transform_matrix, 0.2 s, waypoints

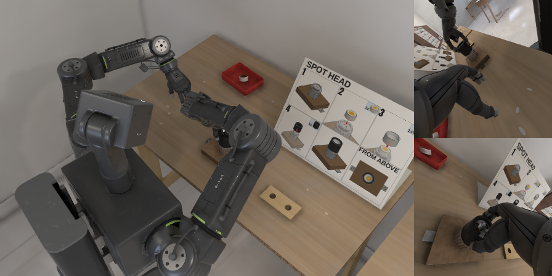R 462 119 103, 1 0 -100, 94 -34 1, 49, tips 13 9 105, 20 71 105, 5 70 105, -9 36 47, -18 35 43. L 449 368 78, -1 -1 -100, -4 100 -1, 64, tips 12 -1 105, 20 -77 105, 5 -78 105, -8 -34 55, -18 -33 50. Base. Camera -114 -587 1156, 37 53 -76, 78 -62 -5
right matrix: 0.339 0.941 0.006 0.462 0.941 -0.339 -0.003 0.119 -0.001 0.006 -1.000 0.103; gripper: 0.049; thumb: 0.013 0.009 0.105; index: 0.020 0.071 0.105; middle: 0.005 0.070 0.105; ring: -0.009 0.036 0.047; little: -0.018 0.035 0.043
left matrix: -0.999 -0.036 -0.007 0.449 -0.036 0.999 -0.008 0.368 0.008 -0.008 -1.000 0.078; gripper: 0.064; thumb: 0.012 -0.001 0.105; index: 0.020 -0.077 0.105; middle: 0.005 -0.078 0.105; ring: -0.008 -0.034 0.055; little: -0.018 -0.033 0.050
base: 0.000 0.000 0.000

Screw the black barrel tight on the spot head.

right matrix: 0.338 0.941 0.001 0.462 0.941 -0.338 -0.005 0.119 -0.005 0.003 -1.000 0.103; gripper: 0.034; thumb: 0.013 0.015 0.104; index: 0.020 0.068 0.106; middle: 0.005 0.066 0.105; ring: -0.009 0.035 0.047
left matrix: -0.999 -0.036 -0.008 0.449 -0.036 0.999 -0.008 0.368 0.008 -0.008 -1.000 0.078; ring: -0.008 -0.034 0.056; little: -0.018 -0.033 0.049
